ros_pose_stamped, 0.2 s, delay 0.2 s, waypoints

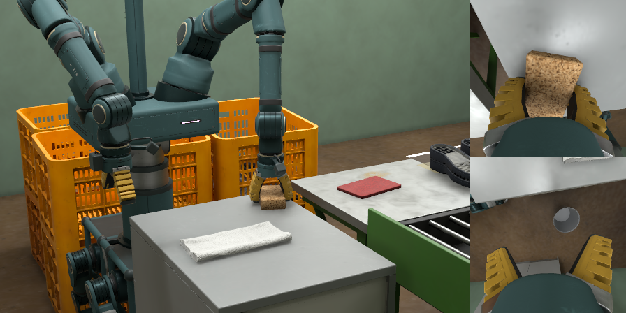R 600 -256 126, 0 0 -100, 100 1 0, 87. L 507 181 17, -1 0 -100, -36 -93 0, 59. Camera 2213 -723 722, -87 41 -29, 43 90 -2
right_pose: {position: {x: 0.5995, y: -0.2555, z: 0.1262}, orientation: {x: 0.702, y: 0.712, z: 0.003, w: 0.000}}
right_gripper: {position: 0.0871}
left_pose: {position: {x: 0.5073, y: 0.1812, z: 0.0171}, orientation: {x: -0.983, y: 0.182, z: 0.004, w: 0.001}}
left_gripper: {position: 0.0586}

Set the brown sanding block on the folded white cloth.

right_pose: {position: {x: 0.5995, y: -0.2557, z: 0.1262}, orientation: {x: 0.703, y: 0.711, z: 0.007, w: 0.006}}
right_gripper: {position: 0.0866}
left_pose: {position: {x: 0.5082, y: 0.1805, z: 0.0299}, orientation: {x: -0.983, y: 0.182, z: 0.003, w: 0.001}}
left_gripper: {position: 0.0482}
